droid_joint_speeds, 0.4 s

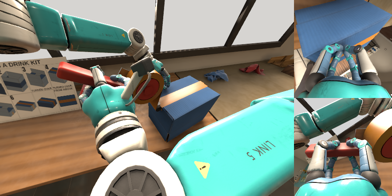R joints 51 6 -98 107 -43 -85 -94, 335 126 337, 85 53 -3, 4 -13 -99, 26, tips 0 -19 123, 20 0 122, 0 20 123, -20 0 122. L joints 63 11 -66 42 -74 57 8, 518 -36 205, -10 -64 -76, 96 -25 9, 6, tips 0 10 123, 9 0 123, 0 -10 123, -9 0 123. Torso joints 670. Base. Head 6 44. Camera 156 9 469, 72 7 -69, 10 -99 0

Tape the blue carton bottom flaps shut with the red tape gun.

[0.01, -0.01, -0.01, -0.01, 0.02, -0.02, -0.05, 0.92, 0.000, 0.000, 0.000, -0.001, 0.000, 0.002, 0.000, 0.000, 0.000, 0.000, 0.000, 0.000, 0.00, 0.00, 0.00, 0.00, 0.00, 0.00, 0.00, 0.96, 0.000, 0.000, 0.000, 0.000, 0.000, -0.002, 0.000, 0.000, 0.000, 0.000, 0.000, 0.000, 0.000, 0.000, 0.000, 0.000, 0.00, 0.00]
